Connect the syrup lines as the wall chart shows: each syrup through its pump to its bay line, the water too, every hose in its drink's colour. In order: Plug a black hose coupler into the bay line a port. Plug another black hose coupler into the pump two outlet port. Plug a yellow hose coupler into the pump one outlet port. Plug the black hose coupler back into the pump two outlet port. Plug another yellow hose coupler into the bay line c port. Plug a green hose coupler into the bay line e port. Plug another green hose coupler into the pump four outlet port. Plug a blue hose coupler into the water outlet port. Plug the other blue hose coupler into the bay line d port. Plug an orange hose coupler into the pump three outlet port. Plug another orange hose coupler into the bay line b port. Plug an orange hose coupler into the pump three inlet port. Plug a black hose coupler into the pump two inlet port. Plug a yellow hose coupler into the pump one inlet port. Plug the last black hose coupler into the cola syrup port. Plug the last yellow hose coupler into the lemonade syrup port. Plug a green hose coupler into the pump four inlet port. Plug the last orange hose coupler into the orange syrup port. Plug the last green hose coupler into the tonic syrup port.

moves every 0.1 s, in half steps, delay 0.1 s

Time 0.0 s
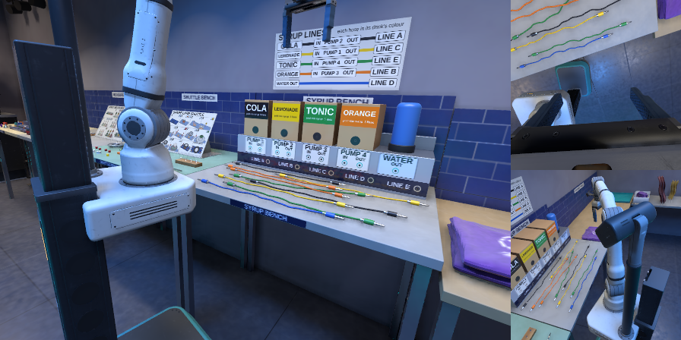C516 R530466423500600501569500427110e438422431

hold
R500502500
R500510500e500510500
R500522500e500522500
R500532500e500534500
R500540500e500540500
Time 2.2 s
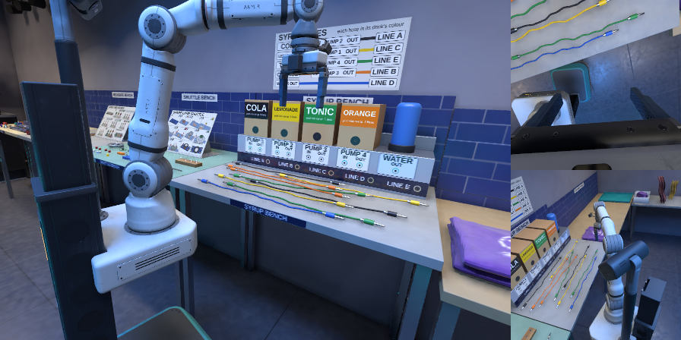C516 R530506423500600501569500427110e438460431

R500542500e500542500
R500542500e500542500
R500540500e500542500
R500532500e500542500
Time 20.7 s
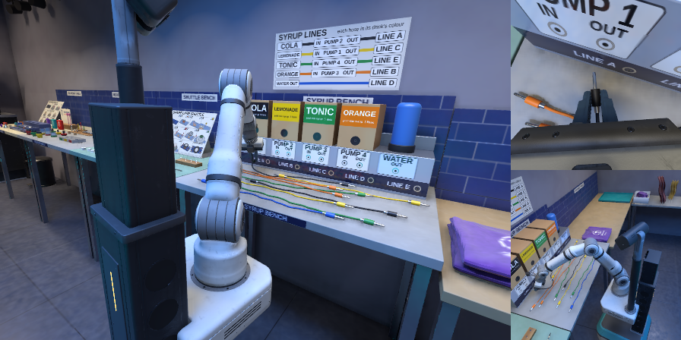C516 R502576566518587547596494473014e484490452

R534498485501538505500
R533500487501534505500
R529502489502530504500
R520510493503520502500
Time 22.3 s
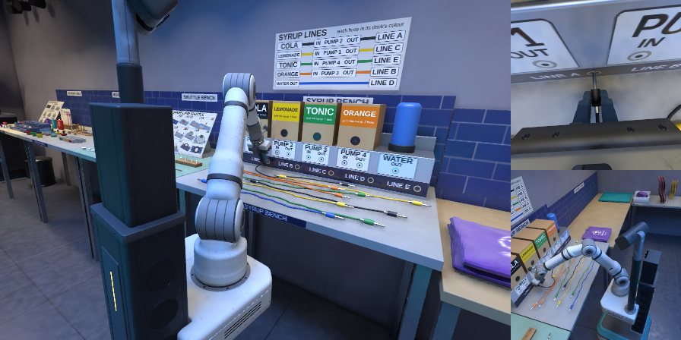C516 R514578567527587541583500445014e487493457

R521500528
R519500527
R519500527
R516502521
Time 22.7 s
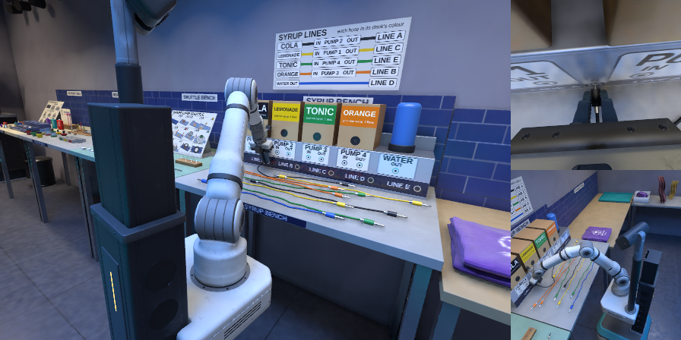C516 R516578571527588540583500445014e488496460

hold
R503500502
R498500496
R497500494
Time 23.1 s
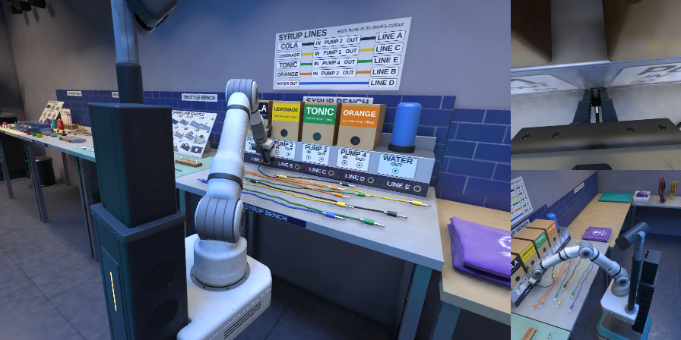C516 R517578572527587540583500445014e489497461

hold
hold
hold
R499498495500500500515
R499498495500500500507
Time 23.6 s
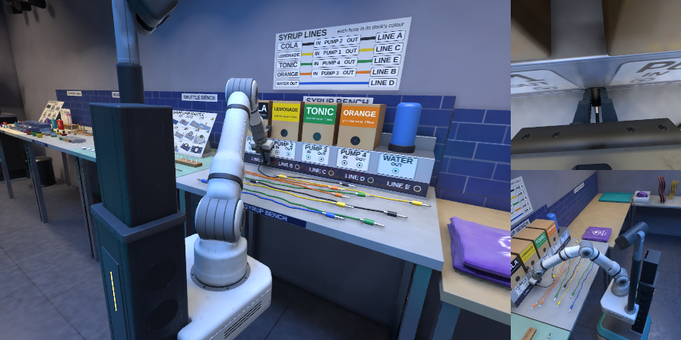C516 R517578572528587541583500445014e488496460

hold
hold
R498496499
R499484497
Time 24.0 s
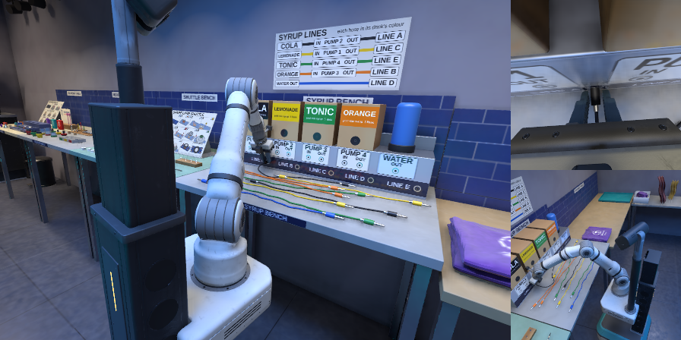C516 R517578571528587542583500445021e488496460

R502470492499504502500
R514466469501512503500
R529474447502522504500
R545484431504530505500
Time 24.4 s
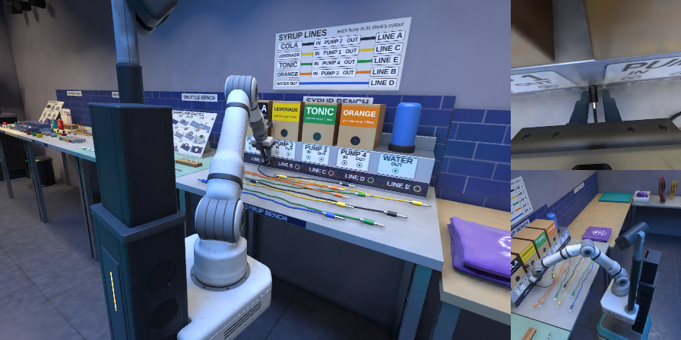C516 R519573567529587540580501440021e488492454

R558496429506534506500
R567504437506534506500
R573502443506536506500
R574502446506536506500
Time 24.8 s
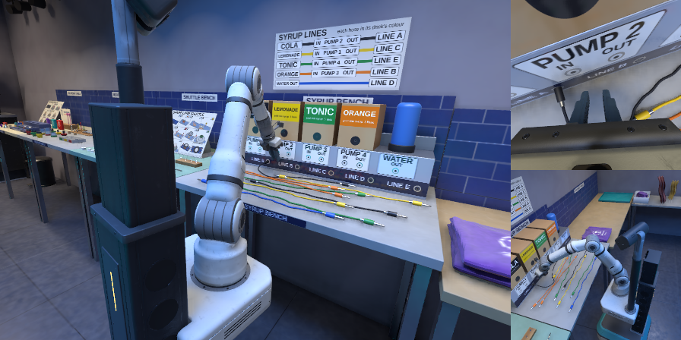C516 R532572553535587536563507423021e492487446

R574504446507536504500
R573504447508536502500
R574504448508536502500
R574502448508536502500
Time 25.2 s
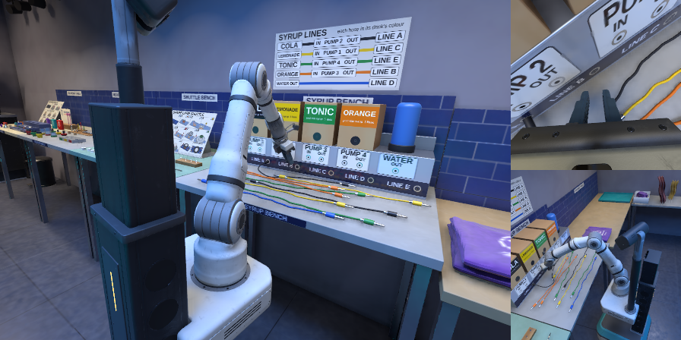C516 R546573543540586531543513410021e494486443

R575502447508536502500
R574502446508536502500
R574504446507536500500
R575502447507536500500
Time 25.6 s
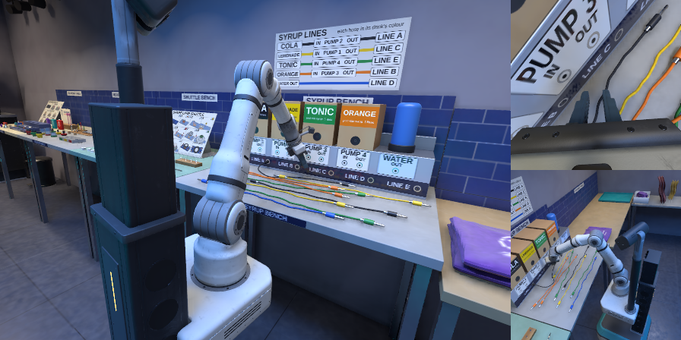C516 R564573530546585524514520403021e500485439

R574504448507536500500
R573502447509536501500
R573502447508536498500
R576502449508536498500
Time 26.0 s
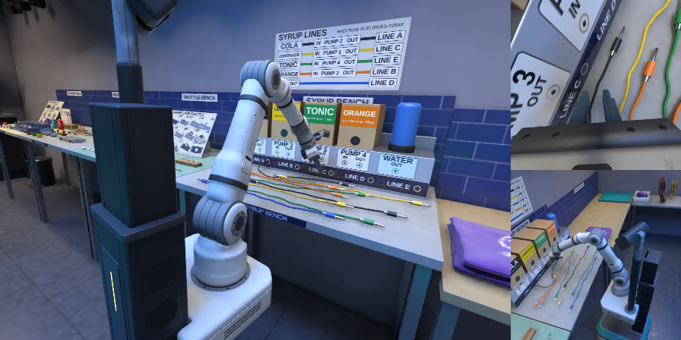C516 R577574520551584517491525404021e503486438

R577504452508534498500
R573504459506532497500
R562504469505528496500
R542512483504518498500
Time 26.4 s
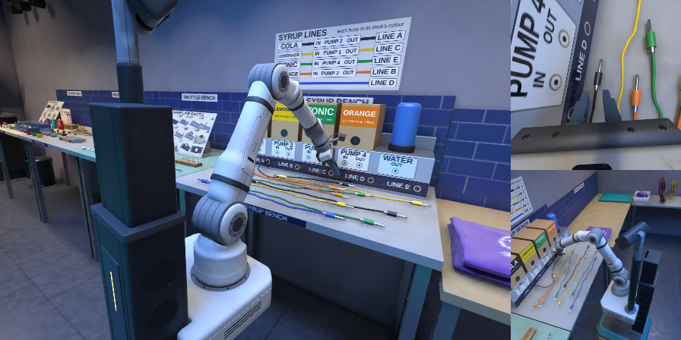C516 R594575510555583509468531411021e510488438

R524520491503510499500
R509514496501504498500
hold
hold
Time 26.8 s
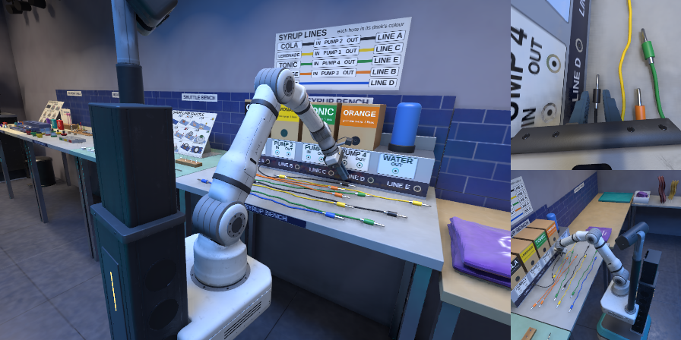C516 R600578508557582505460533415021e513490440

hold
R501510503
R504520505
R507528509
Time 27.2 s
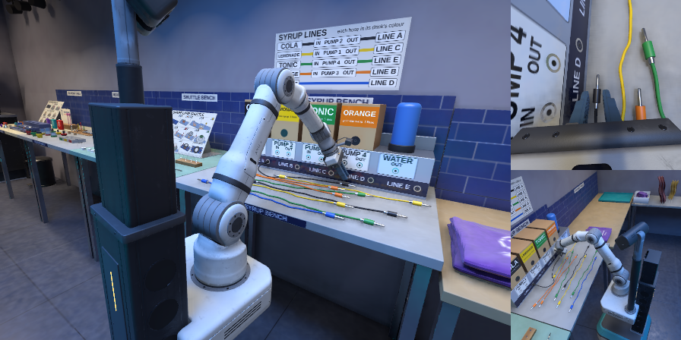C516 R600579508557582505460533415021e514491441

R507528509498500499500
R505526507
R503520506
R502512504
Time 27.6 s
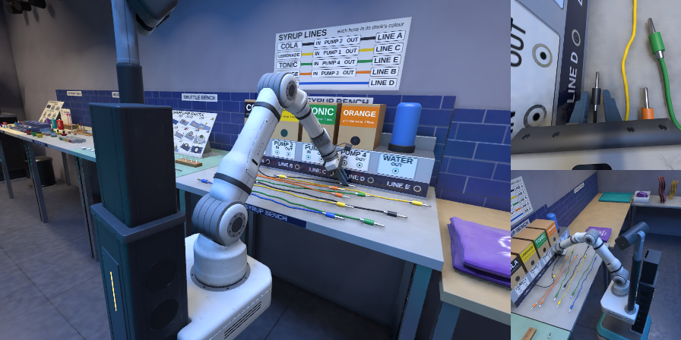C516 R601585510557582504460533414021e516493443

hold
hold
R500500500500500500479
hold
hold
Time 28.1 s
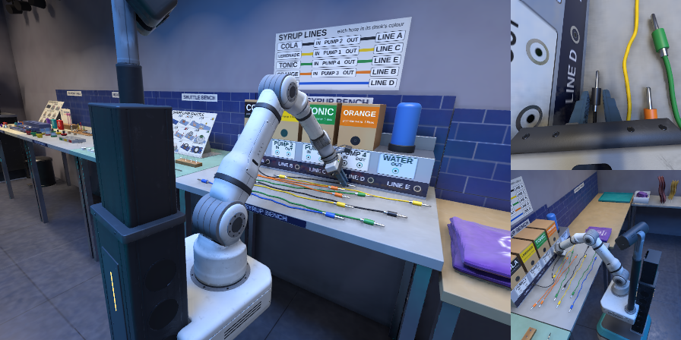C516 R602586510557582504460532414021e516494444

hold
hold
hold
hold
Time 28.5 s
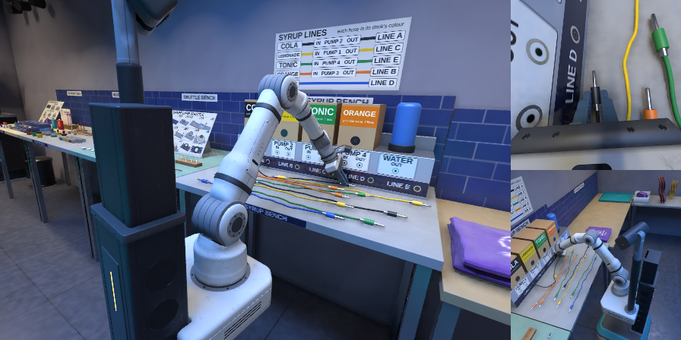C516 R602586510557582504460532414014e516494444

hold
R500484500
R496466500500498500500
R478454501497490501500
R459454504496480502500
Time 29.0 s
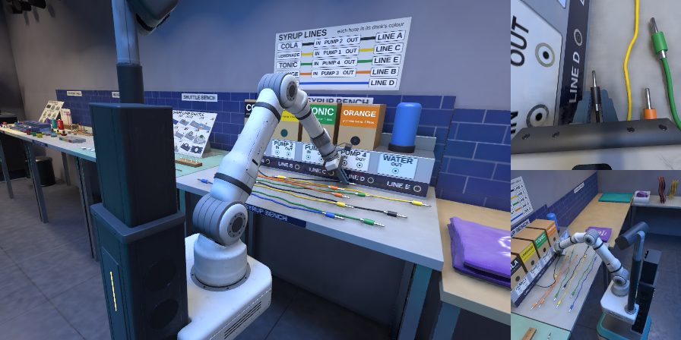C516 R601582510557582505461532414014e514491442

R443464511494472503500
R434478517492466502500
R436486523492464502500
R438486526492464502500
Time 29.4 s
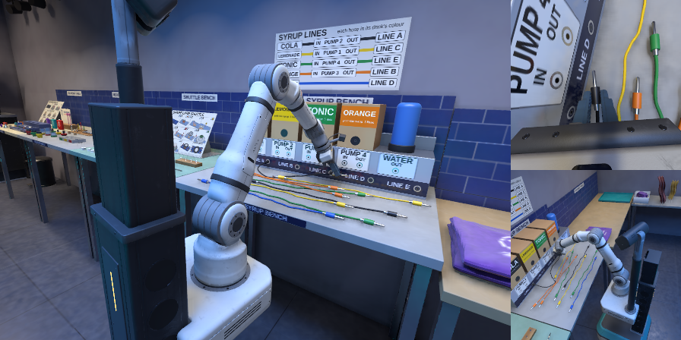C516 R590575512555583512477528407014e508487438

R441486530492464502500
R441486533492464502500
R442486531493464500500
R442484531491464499500
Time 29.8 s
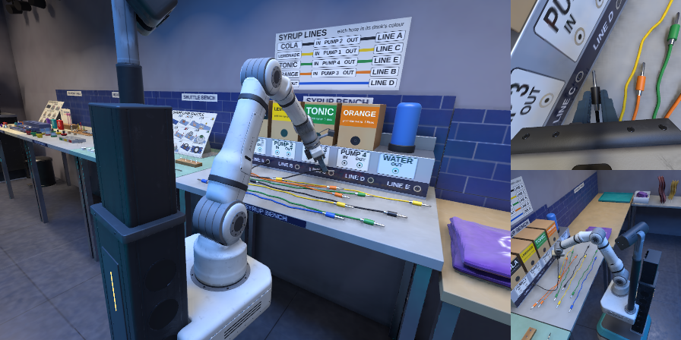C516 R576572519549584522506521403014e501484434

R442484531491464499500
R441486533491464499500
R442486531492464498500
R442484531492464498500
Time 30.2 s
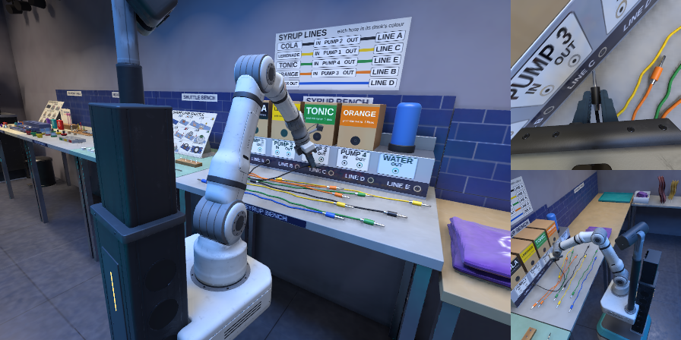C516 R563569526543585529532515407014e497482433

R443486534492464498500
R443486534493464496500
R443486534495464497500
R444484532495464497500
